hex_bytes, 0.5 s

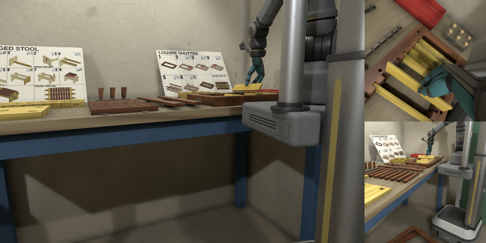R 282 21 1030, -56 83 -4, 79 55 26, 2, tips 12 33 105, 17 46 106, 3 47 105. Base. Camera 893, 0 17 99, 100 2 0

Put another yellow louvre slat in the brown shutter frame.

7FC7EC8418258737DAFFF8008008008008008007FA80780E800800800
